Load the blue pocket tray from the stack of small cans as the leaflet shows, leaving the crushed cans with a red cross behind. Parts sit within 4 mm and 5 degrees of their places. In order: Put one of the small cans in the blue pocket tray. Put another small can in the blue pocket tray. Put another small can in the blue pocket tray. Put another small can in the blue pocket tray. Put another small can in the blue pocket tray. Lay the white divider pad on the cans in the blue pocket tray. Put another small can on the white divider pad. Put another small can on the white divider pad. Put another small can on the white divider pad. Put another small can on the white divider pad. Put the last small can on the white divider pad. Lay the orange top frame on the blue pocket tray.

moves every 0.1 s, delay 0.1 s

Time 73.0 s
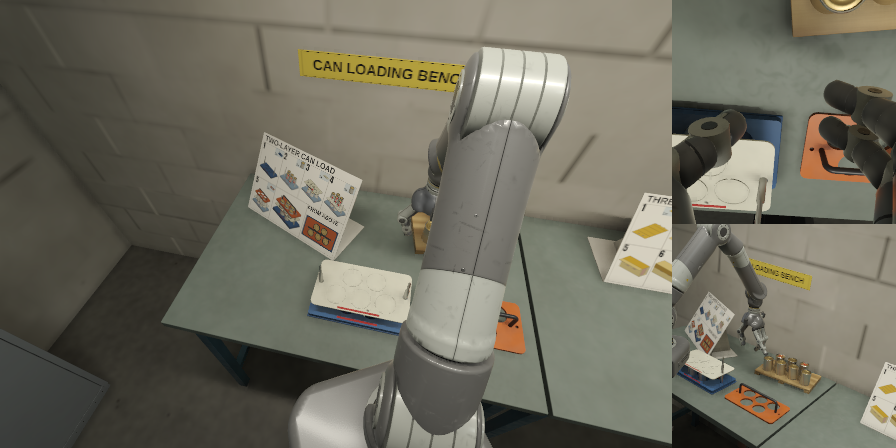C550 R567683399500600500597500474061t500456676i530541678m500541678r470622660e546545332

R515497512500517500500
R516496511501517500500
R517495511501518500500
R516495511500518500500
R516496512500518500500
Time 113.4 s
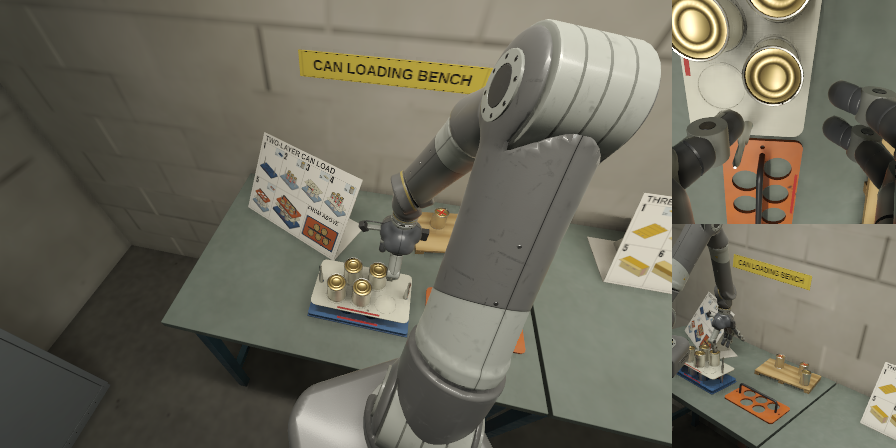C550 R544683375499600502521498598063t500456676i530542678m500542678r470623659e550534315

R550503521499506500500
R549504520500506500500e525513510
R548504520500507499500r500503497e525514510
R549504521500507499500e522515510
R549504521500507499500e520516510
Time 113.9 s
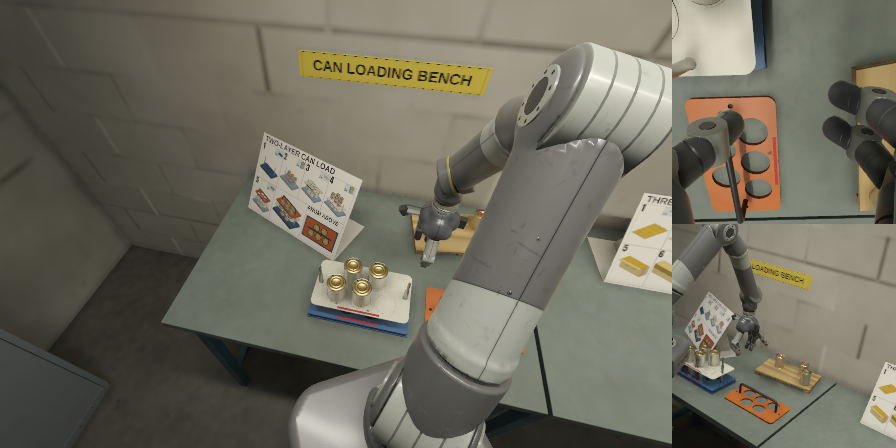C550 R571685386499600501532499595063t500456676i530542678m500542678r470623659e563542320

R548504521500506499500
R548504520500506499500
R548504521500507500500
R548504521501507500500
R548504520501507499500
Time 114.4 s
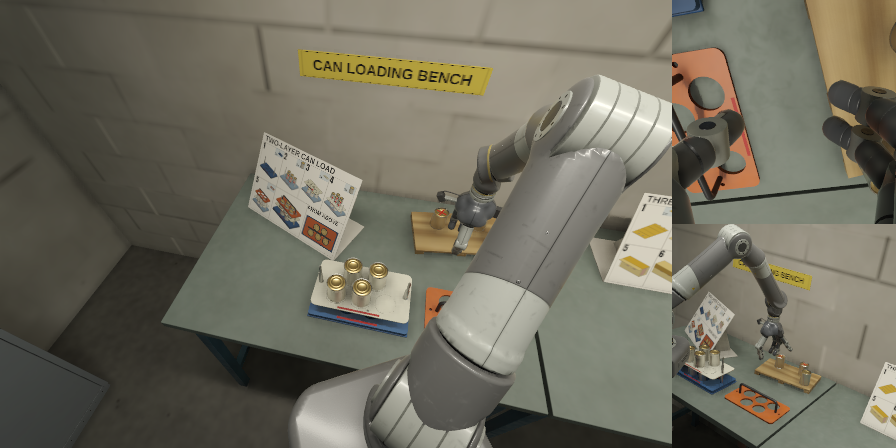C550 R597687397499600500544500590063t500456676i530542678m500542678r470623659e574553326

R548504520500506499500
R548504521500506499500
R548505521500507499500
R548505520500507499500e519534512
R548504521501506499500
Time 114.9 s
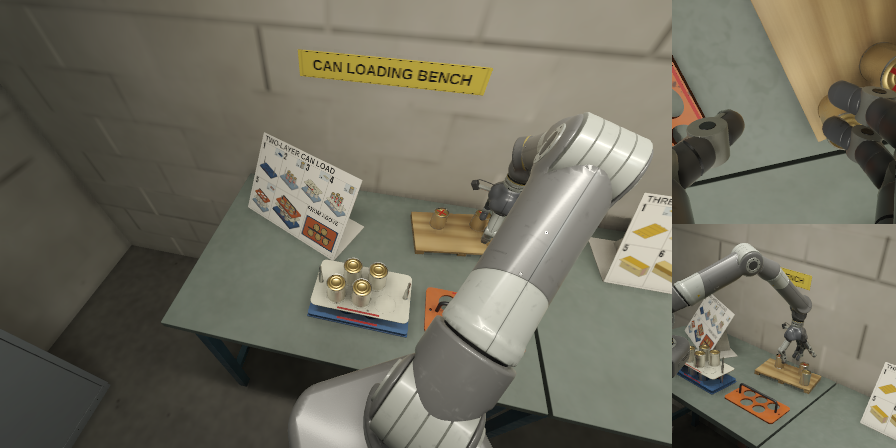C550 R624690409499600499555501583063t500456676i530542678m500542678r470623659e584570334

R544507519501504499500
R537513516501503500500
R525516511
R514515506
R504510502
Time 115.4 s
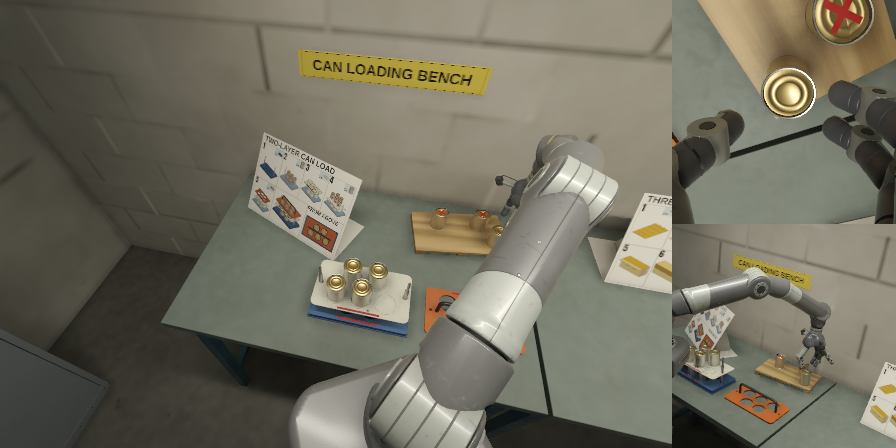C550 R641696416499600500559501581063t500456676i530542678m500542678r470623659e591590339

R500504501
R500501500500500499500
hold
hold
R499505500
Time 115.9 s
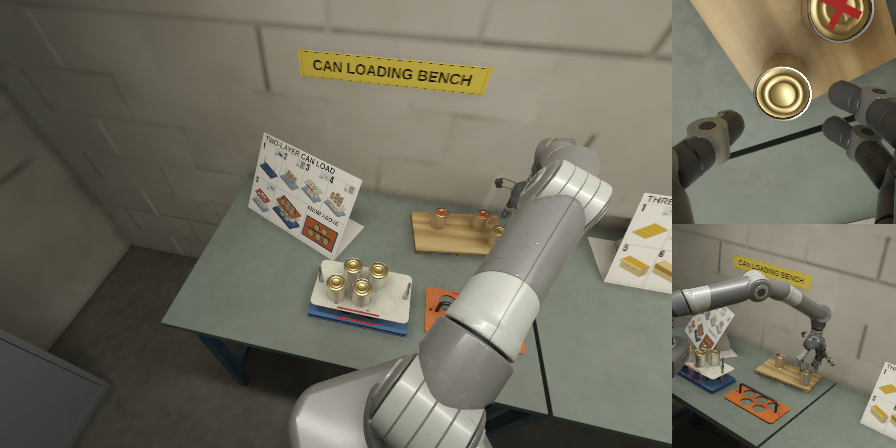C550 R641697416500600500559500581063t500456676i530542678m500542678r470623659e591591340

R498512499
R498519499
R500522500t500503500i500497500m500497500r500502498
R500519500t500505500i500496500m500496500r500501499
R500513500t500503500i500497500m500497500r500502498
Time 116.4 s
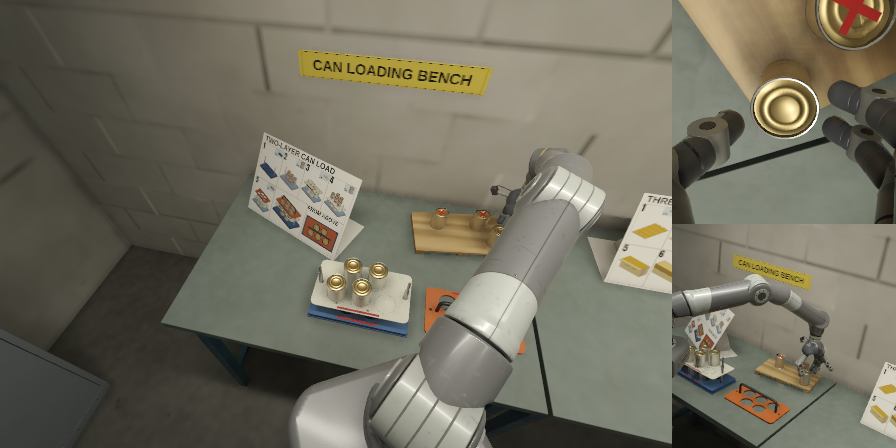C550 R641707416499600500559501581060t500457676i530540678m500540678r470622660e591596341

R500506500t500510500i500490500m500490500
R500503500t500504499i500496499m500496499
Rt500513497i500490498m500489498r500499500
Rt500500501i500495500m500495500r500503497
Rt500499501i500497501m500501501
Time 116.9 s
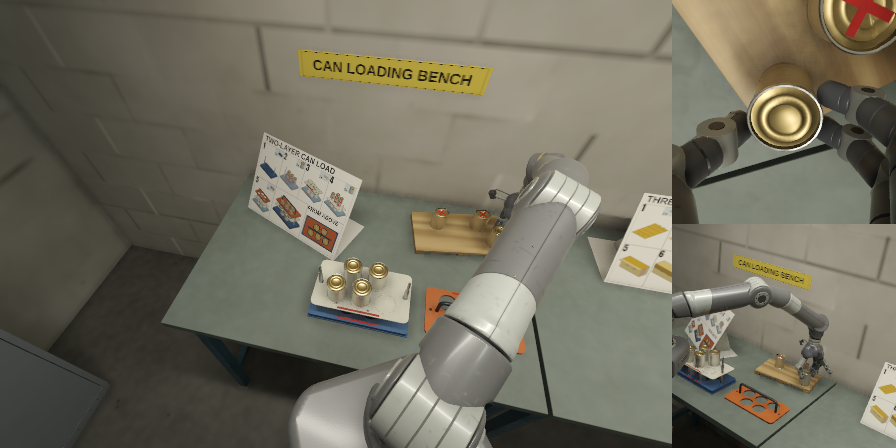C550 R641709416500600500559500581044t500465675i530532677m500533678r470618663e592597341

Rt500506499i500496499m500495499r500505496
R500499500t500518495i500489497m500488497r500501500
R500493500t500526492i500483495m500482495r500496503
R499484499t500524492m500483495r500492506
R495473497t500524492i500481494m500480494r500492506
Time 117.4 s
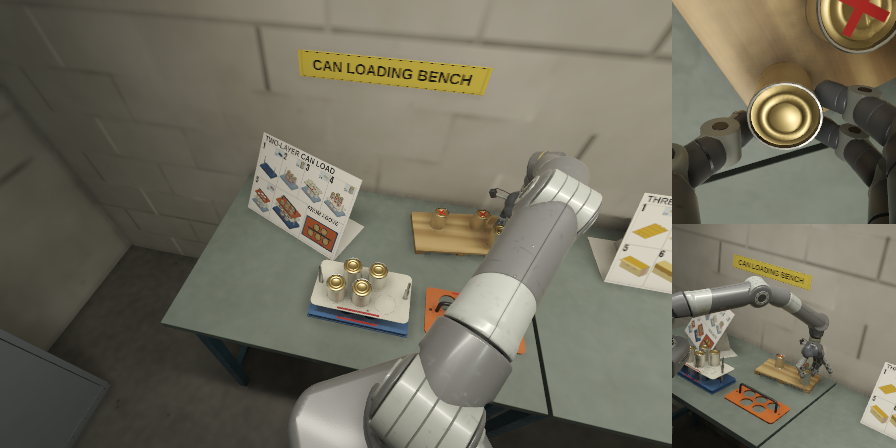C550 R641706416500600500559500581041t500467675i530531677m500531678r470617664e591595341

R489465493i500481495r500492506
R480462487t500523493r500492505
R469465480m500481495r500492505e489448481
R462472476e486449479
R458479474t500522493i500482495r500493504e482454480
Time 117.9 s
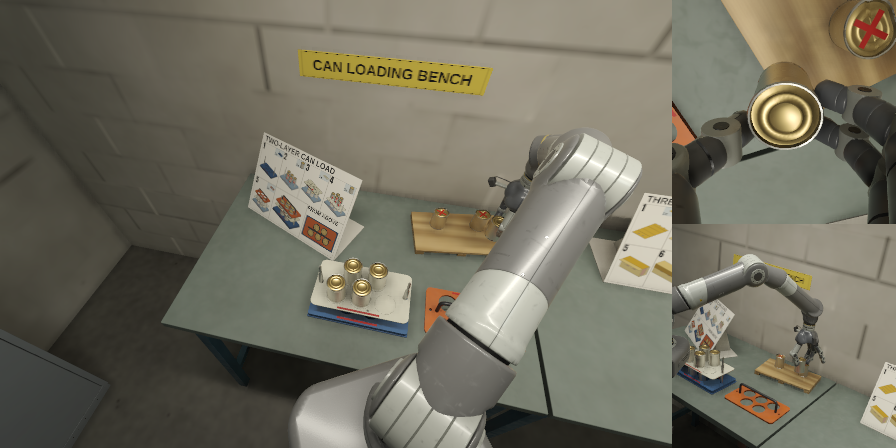C550 R628688408500600501559499581041t500467675i530531678m500531678r470605671e586570333

R456484474e480459481
R455487473t500521493m500482495r500495502e479463481
R455487472i500483495r500496502e478466481
R455488472m500483495r500497501e477469481
R456487473t500520494r500496502e477471481
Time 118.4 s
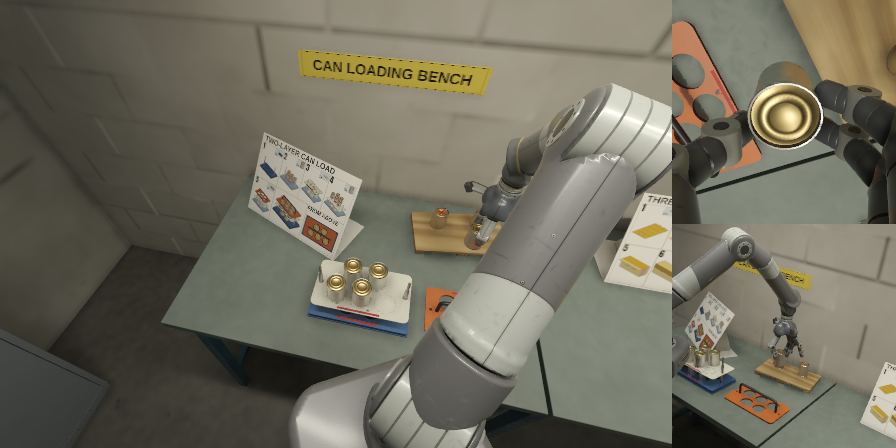C550 R604681393500600501559499581041t500467675i530531678m500531678r470598675e573549322

R456487473e476473481
R456488472e476475480
R456488472
R456487473
R456487473
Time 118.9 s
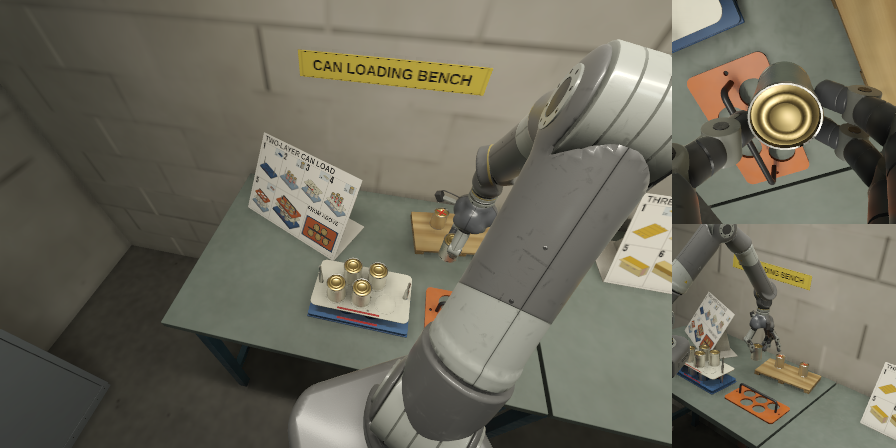C550 R580674378500600501559499581041t500467675i530531678m500531678r470595676e559535310

R456488473
R456488472
R456488473
R456488473
R456492473
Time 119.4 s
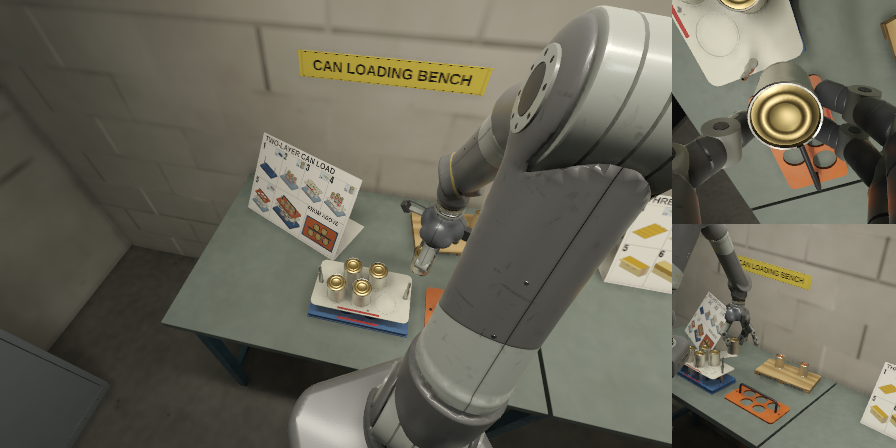C550 R555668362500600501559499581041t500467675i530531678m500531678r470595676e543526296

R457498473
R465509478
R475518484
R486520492
R495516498
